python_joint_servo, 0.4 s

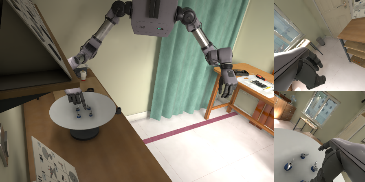R joints 11 33 89 70 -60 -47, 552 -365 195, 23 19 -95, 73 62 30, 70, tips 16 -12 123, 26 103 125, 5 44 74, -11 40 66, -27 38 59. L joints -1 43 124 27 -82 33, 461 419 307, 0 0 -100, -98 -20 0, 23, tips 15 -28 124, 22 -66 125, 5 -65 125, -11 -40 66, -27 -38 60. Torso joints 630. Base. Camera 1473 -64 857, -87 1 -50, -5 99 9
right.servo_j([0.197, 0.573, 1.560, 1.224, -1.050, -0.827])
right.gripper.move(0.070)
right.move_thumb(0.016, -0.012, 0.123)
right.move_index(0.026, 0.103, 0.125)
right.move_middle(0.005, 0.044, 0.074)
right.move_ring(-0.011, 0.040, 0.066)
right.move_little(-0.027, 0.038, 0.059)
left.servo_j([-0.024, 0.747, 2.166, 0.466, -1.433, 0.573])
left.gripper.move(0.023)
left.move_thumb(0.015, -0.028, 0.124)
left.move_index(0.022, -0.066, 0.125)
left.move_middle(0.005, -0.065, 0.125)
left.move_ring(-0.011, -0.040, 0.066)
left.move_little(-0.027, -0.038, 0.060)
torso.move(0.630)
base.move(0.000, 0.000, 0.000)

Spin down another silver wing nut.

right.servo_j([0.176, 0.552, 1.553, 1.215, -1.031, -0.849])
right.gripper.move(0.071)
right.move_thumb(0.015, -0.012, 0.123)
right.move_index(0.026, 0.105, 0.124)
right.move_ring(-0.012, 0.040, 0.065)
left.servo_j([-0.025, 0.749, 2.166, 0.466, -1.432, 0.574])
left.move_ring(-0.012, -0.040, 0.066)
